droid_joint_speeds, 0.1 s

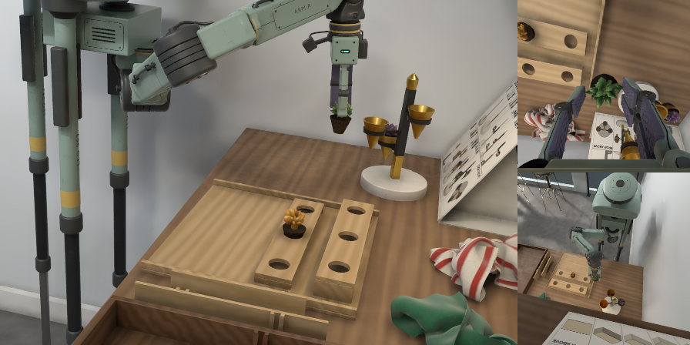R joints 62 113 -65 97 114 -105 35, 689 -51 236, 10 1 -100, -16 99 0, 53. Torso joints 620. Base. Camera 771 -1388 619, -17 91 -39, 97 22 9

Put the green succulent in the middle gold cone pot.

[-0.43, 0.22, -0.14, -0.32, 0.06, 0.04, -0.10, 0.59, -0.007, 0.000, 0.000, 0.00]
